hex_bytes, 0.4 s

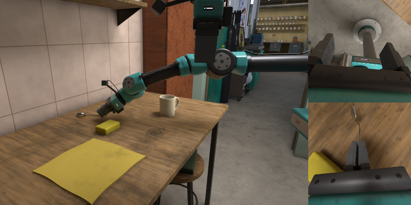R -241 334 888, -82 55 -16, -20 -1 98, 2. L 108 37 460, 0 100 0, 18 0 98, 94. Camera 382, 0 31 95, 100 0 0

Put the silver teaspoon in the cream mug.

8F282752B8CA61A732F80800800800800800800000
